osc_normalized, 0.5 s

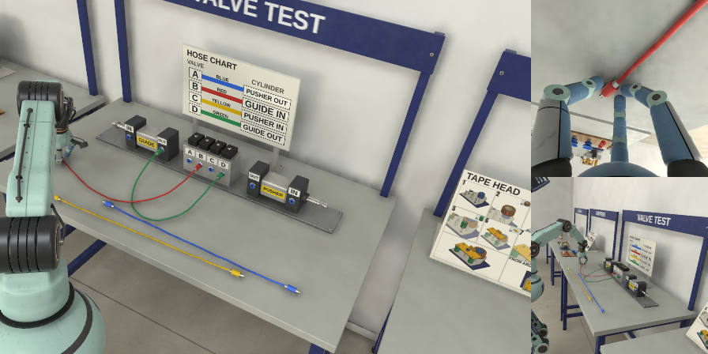R 477 499 22, 6 29 -96, -98 20 0, 21, tips 0 -34 147, 8 5 147, -10 6 147. Base. Camera -435 -690 1032, 74 30 -60, 45 -89 11

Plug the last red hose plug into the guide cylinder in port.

[0.000, -0.001, -0.029, 0.000, 0.000, 0.000, 0.74, 0.000, 0.031, 0.000, 0.000, 0.000, 0.000, 0.021, -0.011, -0.006, 0.000, 0.000, 0.000]
